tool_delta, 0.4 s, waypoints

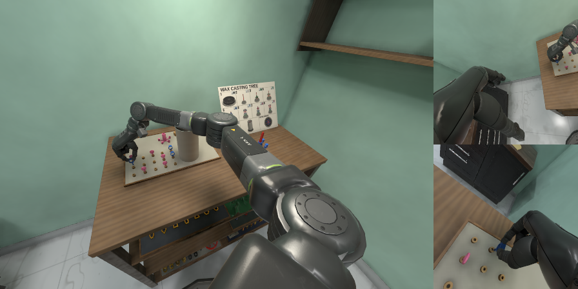R -342 461 435, 0 100 0, -91 0 -41, 2, tips 15 33 124, 16 57 126, 6 44 68, -10 40 60, -21 39 54. L -281 22 90, 0 100 -1, 75 0 -66, 96, tips 15 12 123, 21 -106 124, 4 -106 125, -13 -107 122, -28 -104 102. Head -49 37. Camera 532, 4 64 77, 100 -6 0

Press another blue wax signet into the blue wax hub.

R501500489500500500498t501510496i501489496m500501496r500501497l500502497 L500500500
